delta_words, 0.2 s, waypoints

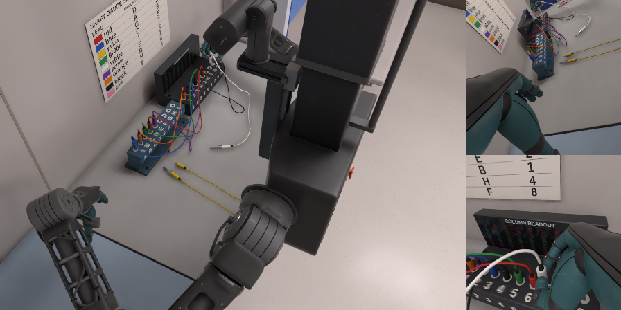R -58 1027 1375, -26 78 -56, -92 -2 39, 2, tips 18 33 107, 19 56 109, 7 45 62, -10 43 55. L -314 922 572, 0 100 0, -10 0 -100, 96, tips 15 12 123, 21 -106 124, 4 -106 125, -13 -107 122. Base. Camera 1148, 3 76 65, 100 -3 0

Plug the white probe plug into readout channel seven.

R left 13 down 23 away 2 tipnear 1 cw 2 tipright 1 close 2t500504497i501491495m500500501r500499501 L right 0 B500500500
